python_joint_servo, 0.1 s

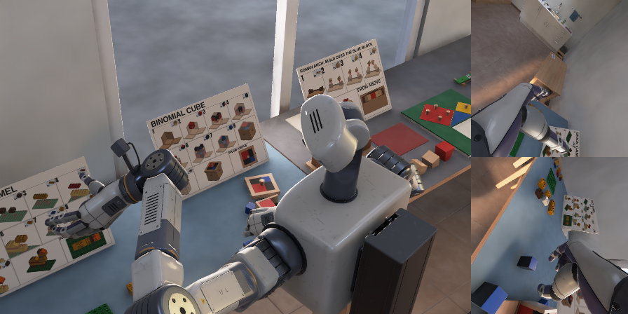R joints 12 50 -57 131 -1 -58 5, 402 -142 841, 47 -28 -84, 51 86 0, 35, tips 15 12 124, 15 82 126, 6 44 74, -10 40 66, -21 39 60. L joints 27 120 9 137 -105 94 3, 403 438 1355, 93 16 -34, 28 -89 35, 96, tips 15 12 123, 21 -106 124, 4 -106 125, -13 -107 122, -28 -104 102. Torso joints 745. Base. Camera -484 860 2225, 54 -55 -63, -71 -71 1
right.servo_j([0.204, 0.865, -1.002, 2.294, -0.021, -1.015, 0.089])
right.gripper.move(0.035)
right.move_thumb(0.015, 0.012, 0.124)
right.move_index(0.015, 0.082, 0.126)
right.move_middle(0.006, 0.044, 0.074)
right.move_ring(-0.010, 0.040, 0.066)
right.move_little(-0.021, 0.039, 0.060)
left.servo_j([0.474, 2.102, 0.164, 2.389, -1.824, 1.646, 0.051])
left.gripper.move(0.096)
left.move_thumb(0.015, 0.012, 0.123)
left.move_index(0.021, -0.106, 0.124)
left.move_middle(0.004, -0.106, 0.125)
left.move_ring(-0.013, -0.107, 0.122)
left.move_little(-0.028, -0.104, 0.102)
torso.move(0.745)
base.move(0.000, 0.000, 0.000)

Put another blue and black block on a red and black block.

right.servo_j([0.215, 0.890, -1.056, 2.261, -0.058, -0.875, -0.008])
right.gripper.move(0.036)
right.move_index(0.015, 0.082, 0.125)
